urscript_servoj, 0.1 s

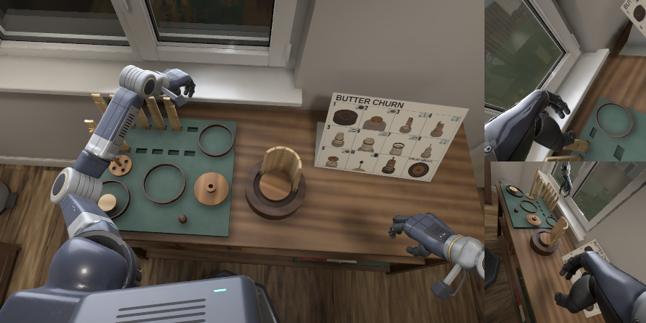R joints 91 97 -94 100 126 -61 -55, 404 -340 353, 0 0 -100, 57 82 0, 32, tips 15 23 124, 24 70 126, 6 70 125, -10 40 66, -22 38 59. L joints 55 61 -61 73 56 -69 -5, 606 356 279, 0 0 -100, -98 17 0, 32, tips 15 -23 125, 23 -70 125, 6 -70 125, -10 -40 66, -21 -39 60. Torso joints 731. Base. Camera 123 -34 1195, 36 14 -92, 38 -93 0
servoj([1.5809, 1.6876, -1.6357, 1.7454, 2.1911, -1.0686, -0.9585]) # right
rq_move(171) # right
set_thumb([0.015, 0.023, 0.124]) # right
set_index([0.024, 0.070, 0.126]) # right
set_middle([0.006, 0.070, 0.125]) # right
set_ring([-0.010, 0.040, 0.066]) # right
set_little([-0.022, 0.038, 0.059]) # right
servoj([0.9683, 1.0565, -1.0629, 1.2806, 0.9716, -1.1969, -0.0949]) # left
rq_move(170) # left
set_thumb([0.015, -0.023, 0.125]) # left
set_index([0.023, -0.070, 0.125]) # left
set_middle([0.006, -0.070, 0.125]) # left
set_ring([-0.010, -0.040, 0.066]) # left
set_little([-0.021, -0.039, 0.060]) # left
set_torso([0.731])
set_base([0.000, 0.000, 0.0000])

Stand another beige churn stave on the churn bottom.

set_index([0.023, 0.071, 0.126]) # right
set_middle([0.006, 0.069, 0.125]) # right
set_little([-0.021, 0.038, 0.060]) # right
servoj([0.9726, 1.0644, -1.0663, 1.2426, 0.8012, -1.1817, 0.1820]) # left
set_base([0.000, 0.000, -0.0003])
